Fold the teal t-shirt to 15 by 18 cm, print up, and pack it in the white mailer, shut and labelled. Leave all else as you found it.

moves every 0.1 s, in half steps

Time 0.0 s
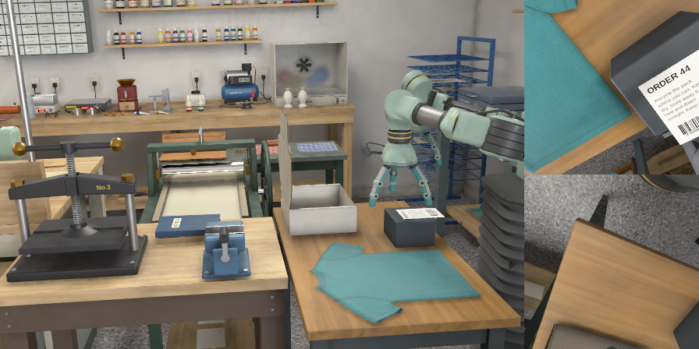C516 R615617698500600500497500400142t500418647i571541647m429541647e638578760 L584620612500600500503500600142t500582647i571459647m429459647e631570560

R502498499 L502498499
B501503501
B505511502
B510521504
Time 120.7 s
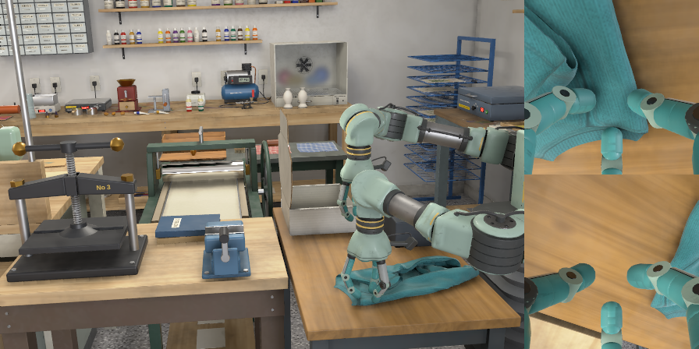C516 R555626596500600500500500400030t500477647i519511646m480511647e587579657 L553651540500600500550500413030t500523647i520489646m480489646e600601488

L502506501
L502504501
L502504499
L502504499t500499500i500499501
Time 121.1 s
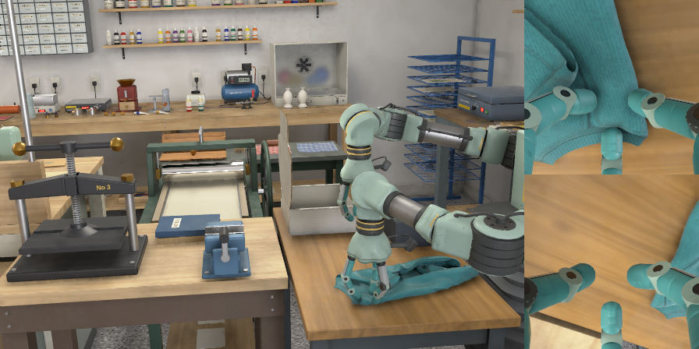C516 R555626596500600500500500400030t500477647i519511646m480511647e587579657 L553652540500600501550501413030t500523647i519489646m480489646e601602488

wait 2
L502504499i501498501
hold
L502506499
Lt500496498i496501499m504502498
L504504501498500501500t500488495i487507494m514508493
Lt500482492i479512488m522512488
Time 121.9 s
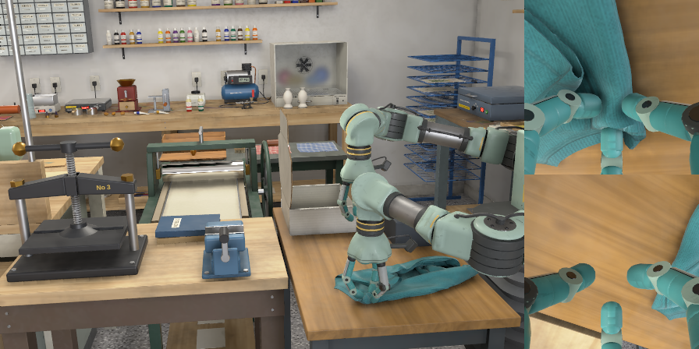C516 R555626596500600500500500400030t500477647i519511646m480511647e587579657 L553653540500600500550500413012t500515643i512493643m488493642e601602488

Lt500483492i479512487m521512487
L504500499t500491496i488507494m511506494
L504502499t500496499i494503498m506503498
Lt500499500i498501500m502500500
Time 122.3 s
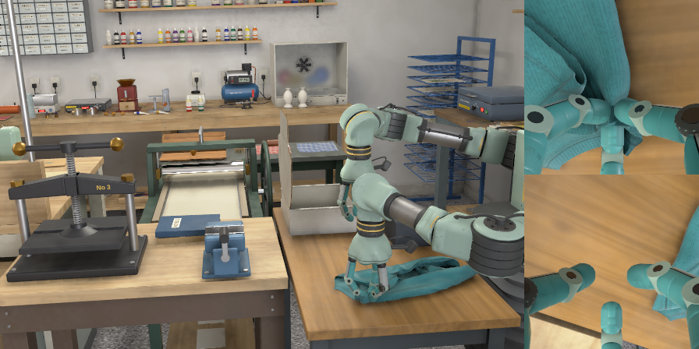C516 R555626596500600500500500400030t500477647i519511646m480511647e587579657 L553653540500600500549500413004t500511643i508495642m491496641e601603488

L502504501t500501501i500500501m500499501
Lt500502502i502499502m499498502
Lt500503502i503498503m498498503
Li504497503m497498502
L502506499m497498502
Li504497503
L504506501t500504502i506497503m496497502
Li506496504m496497503
Lt500504503i507496505m495496504
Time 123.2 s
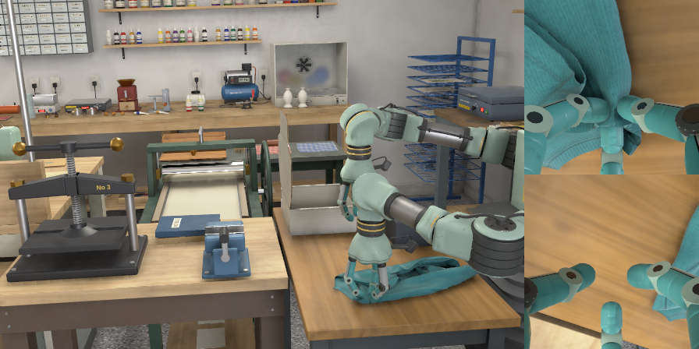C516 R555626596500600500500500400030t500477647i519511646m480511647e587579657 L553653540499600500549500413010t500514645i509494643m488494644e601603488

L506504500t500499500i501500501m501500500
L509506502t500488494i488508493m515508491
L509506502t500478487i477514482m526515480
Lt500478486i475515479m527515477
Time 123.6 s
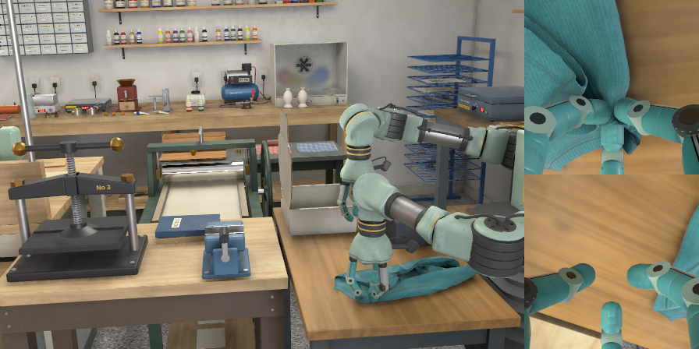C516 R555626596500600500500500400030t500477647i519511646m480511647e587579657 L554653540499600500549500413003t500510644i507496642m491496643e601603488

L506502500
L506504500
Lm527514478
hold
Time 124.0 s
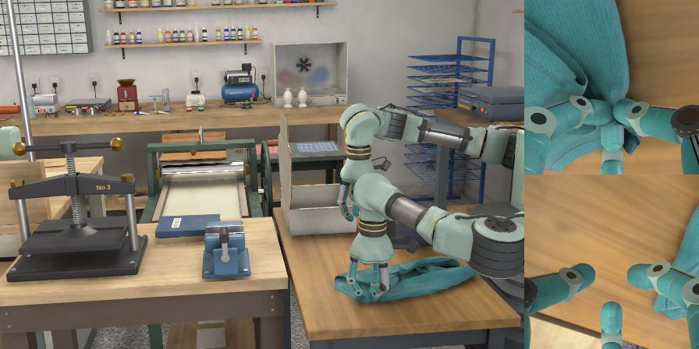C516 R555626596500600500500500400030t500477647i519511646m480511647e587579657 L554653540499600500550500413002t500510643i507496642m491496643e601603488

L504506501
hold
hold
L504504501
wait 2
R501500496 L504504501502500499500
R499502490 L504502501506500500500
R496508478 L504502499513500502500
R491512469 L506500498520502502500
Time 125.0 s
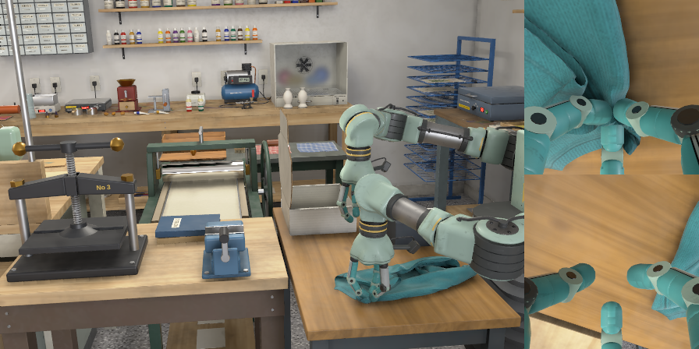C516 R554626595500600500500500400030t500477647i519511646m480511647e587579656 L554653540499600503550503413002t500510643i507496642m491496643e602604487

R488516460500502500500 L503498497525502505500
R486518452 L503496497527500506500
R486522446 L503494497529500506500
R485524442 L503494497531500505500
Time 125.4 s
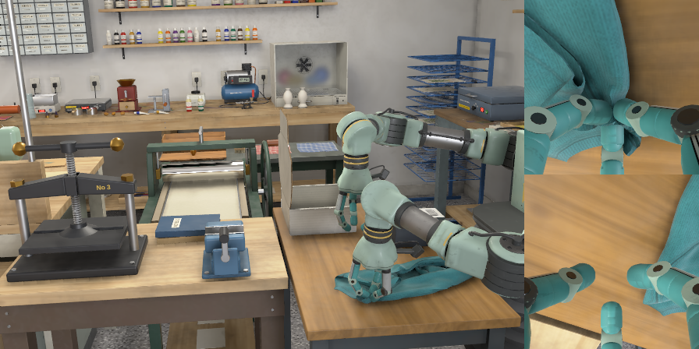C516 R552630587500600500499500400030t500477647i519511646m480511647e585581648 L554653540495598518549518415002t500510643i507496642m492496643e606609481

R482526441 L504492499529500506500
R481528439 L502492499525500507500
R484528440 L502494499518500505500
R485528444 L502496501514500504500
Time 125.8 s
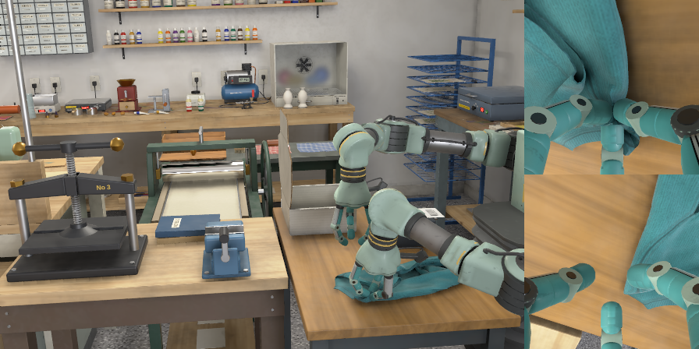C516 R549635576501600500499500400030t500477647i519511646m480511647e584584636 L554652540492594533548532418002t500510643i507496642m492496643e610615476

R487528450 L502496501509500502500
R487528456
R491526465
R494524473
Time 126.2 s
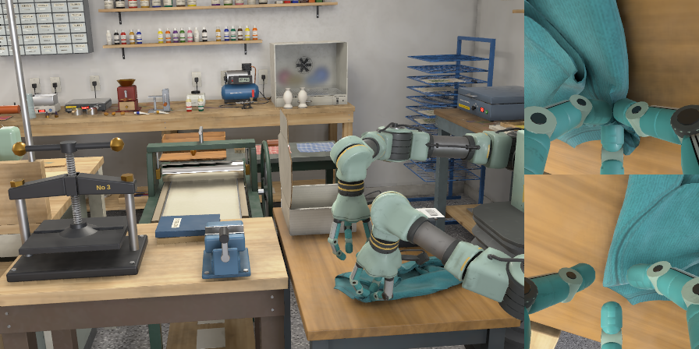C516 R546640567501600501499501400030t500477647i519511646m480511647e584587627 L554652540491593536548536420002t500510643i507496642m492496643e611616475

R499522482
R502522487
R503524491498500501500
R502524493
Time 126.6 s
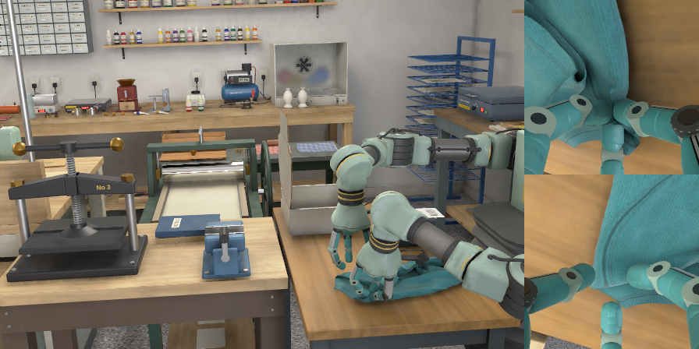C516 R546644564500600500499500400030t500477647i519511646m480511647e584590623 L554652540492593536548536420002t500510643i507496642m492496643e611616475

R503524495
R503522495
R505520494
R503518497
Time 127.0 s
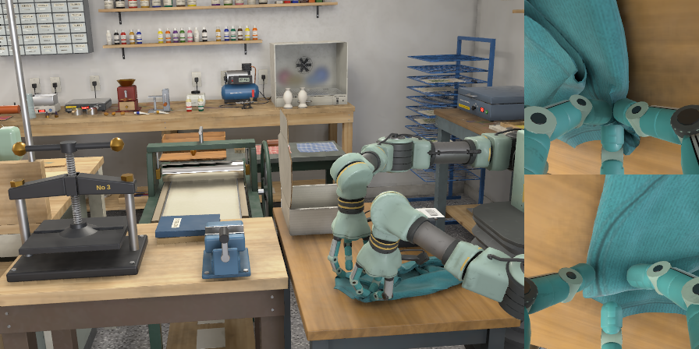C516 R546649563500600500499500400030t500477647i519511646m480511647e584593622 L554652540492593536548536420002t500510643i507496642m492496643e611616475

R504512499
R504508501
hold
R502500501
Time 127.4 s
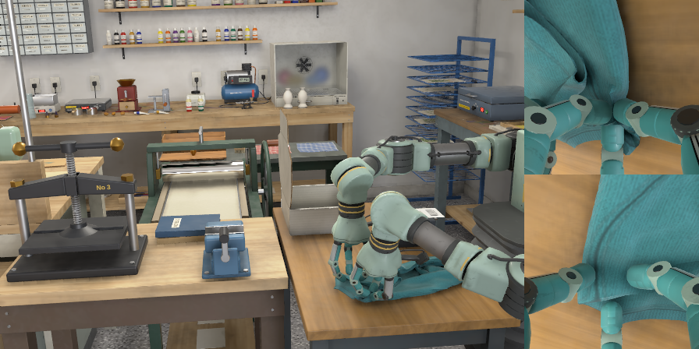C516 R546651562500600500499500400030t500477647i519511646m480511647e584594622 L554652540492593536548536420002t500510643i507496642m492496643e611616475

hold
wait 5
R504496505
hold
hold
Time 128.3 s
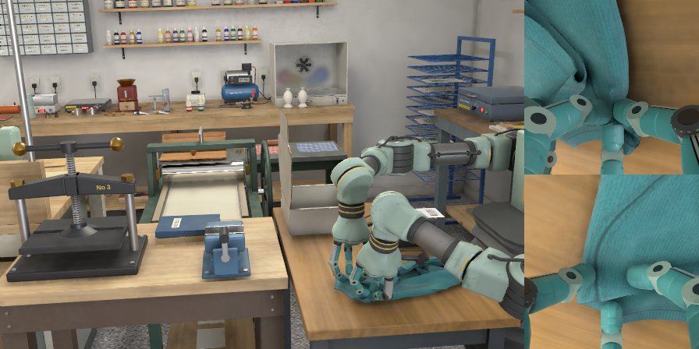C516 R546651562500600500499500400030t500477647i519511646m480511647e584594622 L554652540492593536548536420002t500510643i507496642m492496643e611616475

hold
R502498501
R502502501
R502504501
R503508503
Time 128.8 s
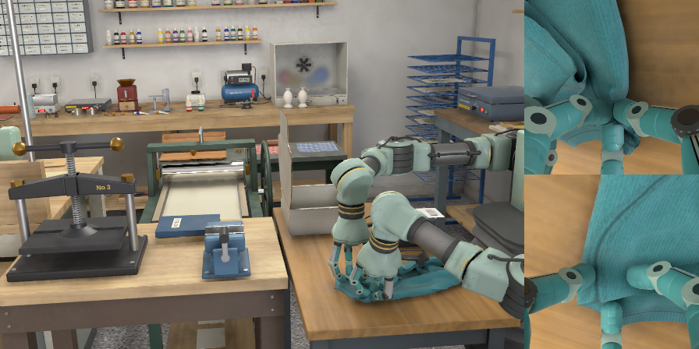C516 R546652562500600500499500400030t500477647i519511646m480511647e584595622 L554652540492593536548536420002t500510643i507496642m492496643e611616475

R503508503
R503508503
Ri501500501
hold
Ri502501501
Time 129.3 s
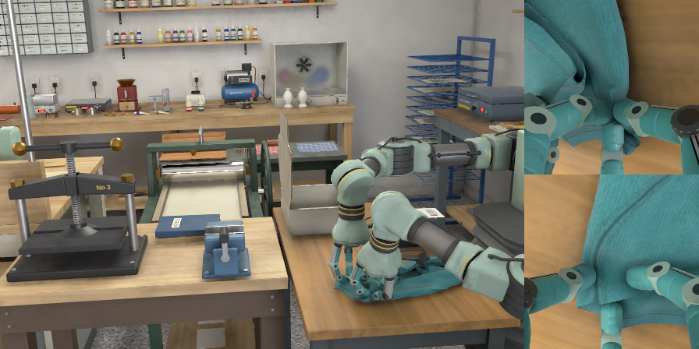C516 R546652562500600500499500400029t500477646i519511646m480511647e584595622 L554652540491593536548536420002t500510643i507496642m492496643e611616475

R501506502
hold
R502506501i502501501
R505504503t500502500i500500501m502499500
Rt500508497i492495496m510494495
R507504502t500516493i481489490m521488489
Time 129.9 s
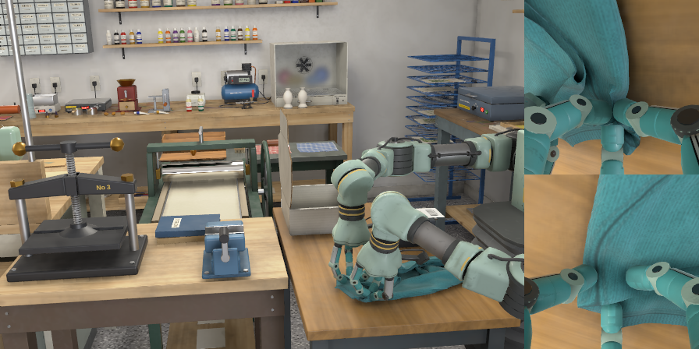C516 R546652562500600500499500400023t500480646i517510645m483510646e584595622 L554652540491593536548536420002t500510643i507496642m492496643e611616475

R506504500t500523487i472483480m529483479
Rt500520488i475486482m524486482
R506500500t500518490
R506502500i478488484
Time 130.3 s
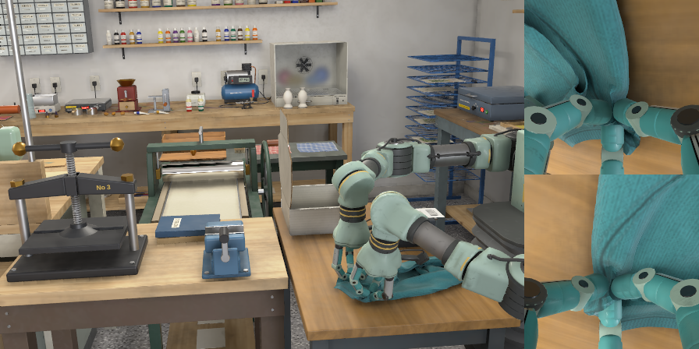C516 R547653562500600500499500400002t500489642i508504641m493503640e584596623 L554652540492593536548536420002t500510643i507496642m492496643e611616475

R506504500m522489483
R508504500t500518489i477487483m522488483
hold
R510504499
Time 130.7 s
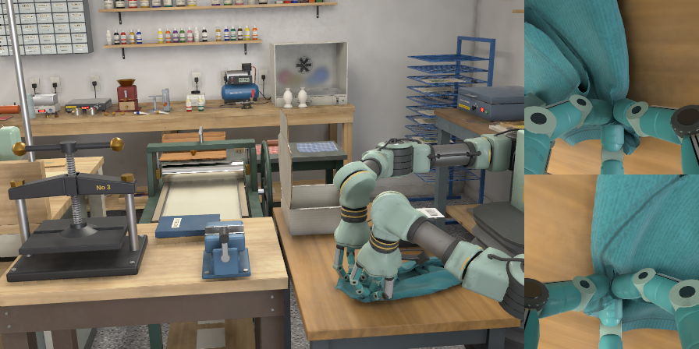C516 R547653562500600500499500400002t500489642i508504641m493503641e584596623 L554652540491593536548536420002t500510643i507496642m492496643e611616475

hold
Rt500519489
hold
R505506503m523488482
Ri476487482
Rt500519488
hold
R504504501
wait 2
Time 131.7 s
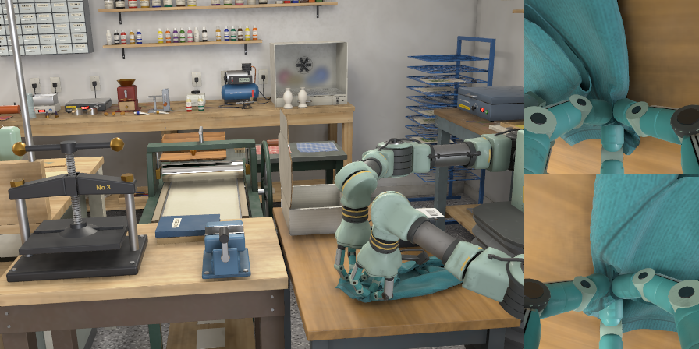C516 R548653562500600500499500400002t500490643i508504642m493503641e584596623 L554652540492593536548536420002t500510643i507496642m492496643e611616475

hold
R505502503496500499500 L503494503498500501500
R505498503491500498500 L503490503496500499500
R506490505484500496500 L503484503491500498500
R506482507479500494500 L503480503487500498500
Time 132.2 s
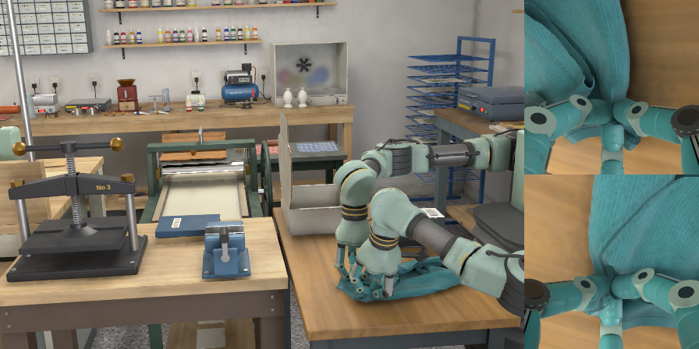C516 R548653561501600494499494400002t500490643i508504642m493503641e583597625 L554651540492594533548533419002t500510643i507496642m492496643e610615476

R507472508475500493500i476486481 L506476505485500498500
R507466510473500494500 L507470504485500498500
R509464508475500495500 L509468503487500498500
R511464507482502495500 L509468503489500497500
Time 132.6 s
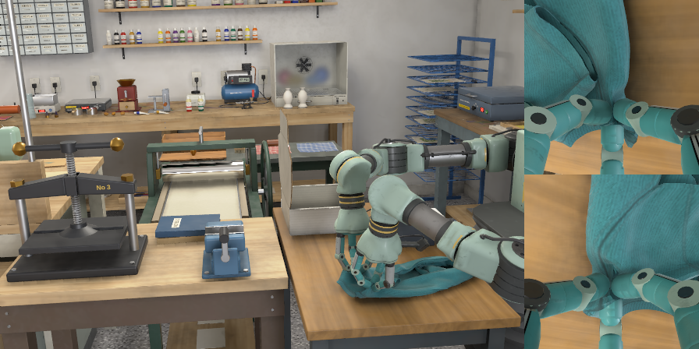C516 R549647562505598480499480402002t500490643i508504642m493503641e583599633 L555646540493597525548525416002t500510643i507496642m492496643e608609477

R512464507489502497500m524487481 L509468503
R512464507495504497500 L510468505496502499500
R515462508498504499500t500520488 L512464507498504501500
R517460507 L515462508500506500500
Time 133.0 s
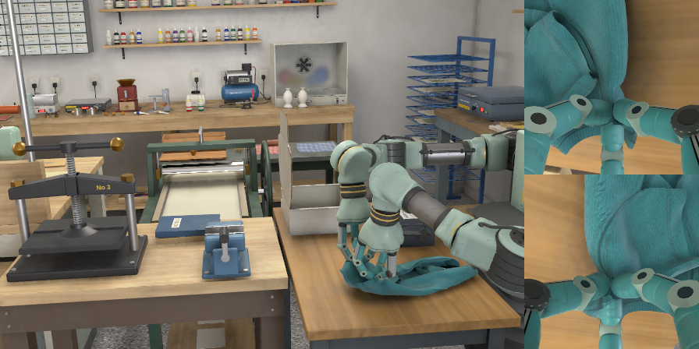C516 R551642563506597476496477403002t500490643i508504642m493503642e583597637 L557641541494597523547523415002t500510643i507496642m492496643e606605478

R520458511500504500500i475487480 L517458507
R522456512500504500500t500520487i475486480 L519458509500504500500
R525454513500504500500 L520454511500504500500
R525452513500504500500 L523452514
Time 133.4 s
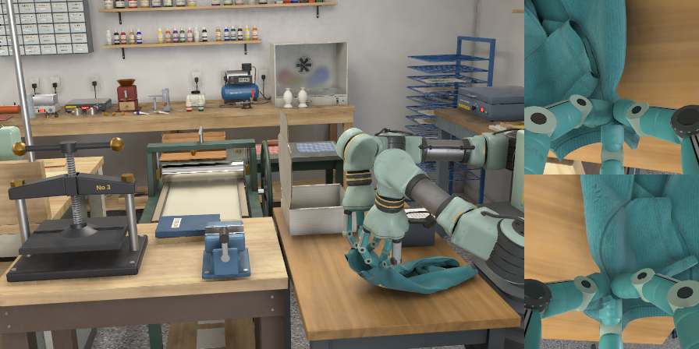C516 R555634565505597476494477403002t500490643i508504642m493503642e583594640 L560634542495597523545523414002t500510643i507496642m492496643e606600478

R527450515 L523450514500504500500
R528452517500504500500 L526450515
R528450517 L526450515
R528448517 L526448517500502500500
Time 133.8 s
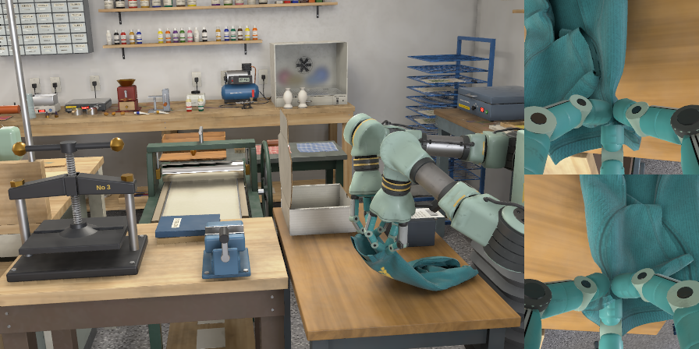C516 R559626567505597476492477403002t500490643i508504642m493503642e583589643 L563626544495597523544523413002t500510643i507496642m492496643e606595479

R528448517499502498500 L526448517
R529448519 L526446517500504500500
R529450519500502500500 L526448517
R528448517500502500500 L524448516500504500500
